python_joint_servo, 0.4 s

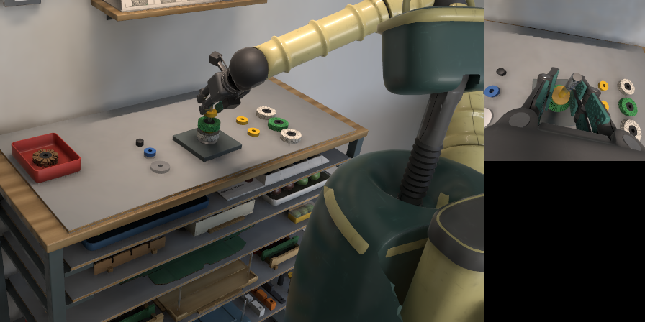R joints 134 22 67 121 -104 -71 103, 677 63 128, 71 0 -70, -1 -100 0, 31. Torso joints 456. Camera -475 659 756, 73 -45 -52, -46 -88 12
arm.servo_j([2.335, 0.377, 1.161, 2.120, -1.820, -1.232, 1.796])
arm.gripper.move(0.031)
torso.move(0.456)

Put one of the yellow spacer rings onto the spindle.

arm.servo_j([2.320, 0.370, 1.145, 2.131, -1.848, -1.224, 1.822])
arm.gripper.move(0.027)
torso.move(0.455)
